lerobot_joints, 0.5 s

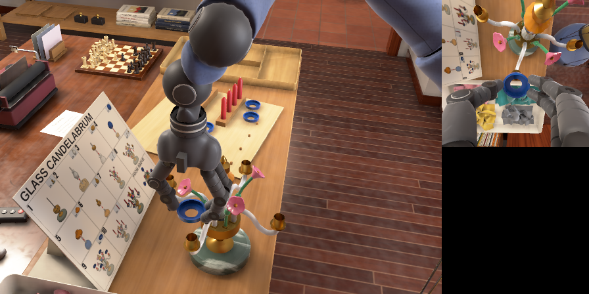R joints -37 140 37 110 -66 31 9, 711 -348 262, -1 -1 -100, -76 65 0, 46, tips 0 -35 177, 15 34 178, -15 34 178. Torso joints 580. Base. Camera 961 223 861, -38 -71 -59, -89 46 3
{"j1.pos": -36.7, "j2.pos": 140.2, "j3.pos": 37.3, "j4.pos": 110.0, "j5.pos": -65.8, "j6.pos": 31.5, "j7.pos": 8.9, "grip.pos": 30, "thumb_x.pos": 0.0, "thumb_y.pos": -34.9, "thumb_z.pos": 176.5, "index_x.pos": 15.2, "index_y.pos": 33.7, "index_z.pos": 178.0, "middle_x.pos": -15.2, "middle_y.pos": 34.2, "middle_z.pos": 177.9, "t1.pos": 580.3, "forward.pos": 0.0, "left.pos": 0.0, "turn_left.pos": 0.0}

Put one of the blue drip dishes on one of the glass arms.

{"j1.pos": -40.4, "j2.pos": 139.3, "j3.pos": 37.6, "j4.pos": 111.4, "j5.pos": -63.2, "j6.pos": 27.4, "j7.pos": 11.0, "grip.pos": 21, "thumb_x.pos": 0.0, "thumb_y.pos": -24.9, "thumb_z.pos": 174.4, "index_x.pos": 15.2, "index_y.pos": 25.5, "index_z.pos": 176.2, "middle_x.pos": -15.2, "middle_y.pos": 25.9, "middle_z.pos": 176.2, "t1.pos": 580.6, "forward.pos": 0.0, "left.pos": 0.0, "turn_left.pos": 0.0}
